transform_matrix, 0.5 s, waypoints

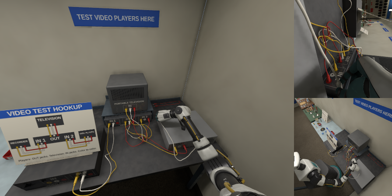R 571 -328 125, 73 0 -68, 0 100 0, 1, tips 15 35 124, 16 58 126, 7 44 65, -10 42 58, -22 41 53. Base. Head -21 32. Camera 87 -38 688, 77 -31 -56, -37 -93 1
matrix: -0.680 0.004 0.734 0.571 0.005 1.000 -0.001 -0.328 -0.734 0.003 -0.680 0.125; gripper: 0.001; thumb: 0.015 0.035 0.124; index: 0.016 0.058 0.126; middle: 0.007 0.044 0.065; ring: -0.010 0.042 0.058; little: -0.022 0.041 0.053
base: 0.000 0.000 0.000
head: -0.374 0.565

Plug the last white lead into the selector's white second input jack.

matrix: -0.676 0.161 0.719 0.602 0.111 0.987 -0.116 -0.257 -0.728 0.002 -0.685 0.098; gripper: 0.000; thumb: 0.016 0.042 0.122; index: 0.017 0.051 0.124; middle: 0.007 0.045 0.065; little: -0.021 0.041 0.053
